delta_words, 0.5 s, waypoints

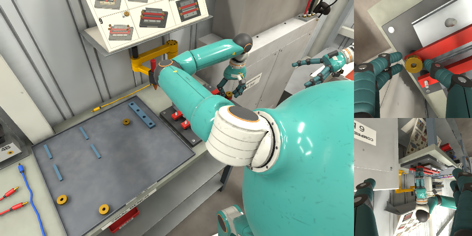R 526 532 728, -83 56 2, -2 0 -100, 126, tips 0 -75 146, 12 74 147, -12 74 147. L 232 612 698, 0 100 0, -99 0 -15, 36, tips 0 27 146, 12 -26 146, -12 -26 147. Base. Camera 683, 0 74 67, 100 0 0

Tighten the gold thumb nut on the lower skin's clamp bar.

R right 0 tipaway 0t500500500i500500500m500500500 L left 1 up 3 away 2 tipaway 0 close 13t500496500i500508500m500510500
